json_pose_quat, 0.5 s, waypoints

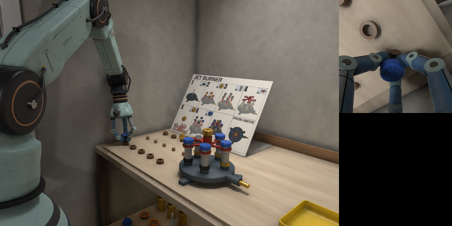R 418 346 36, 0 -15 -99, -32 94 -14, 8, tips 0 -19 144, 8 4 142, -7 4 143. Camera -91 -538 379, 63 74 -23, 76 -65 0
{"arm": {"position": [0.418, 0.346, 0.036], "rotation": [0.014, 0.161, -0.984, 0.076], "gripper": 0.008, "thumb": [0.000, -0.019, 0.144], "index": [0.008, 0.004, 0.142], "middle": [-0.007, 0.004, 0.143]}}

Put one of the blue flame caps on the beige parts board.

{"arm": {"position": [0.418, 0.346, 0.033], "rotation": [0.013, 0.162, -0.984, 0.075], "gripper": 0.000, "thumb": [0.000, -0.016, 0.144], "index": [0.004, 0.003, 0.142], "middle": [-0.004, 0.002, 0.142]}}
